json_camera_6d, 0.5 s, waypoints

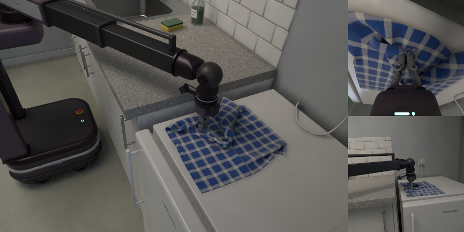R 93 32 882, -3 74 67, 68 -48 56, 4. Camera 1473, 3 -75 -66
{"arm": {"position": [0.093, 0.032, 0.882], "rotation": [-0.737, -0.465, 0.491, 0.676, -0.478, 0.561], "gripper": 0.004}}

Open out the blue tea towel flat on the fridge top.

{"arm": {"position": [0.095, 0.032, 0.882], "rotation": [-0.730, -0.472, 0.494, 0.674, -0.378, 0.635], "gripper": 0.006}}
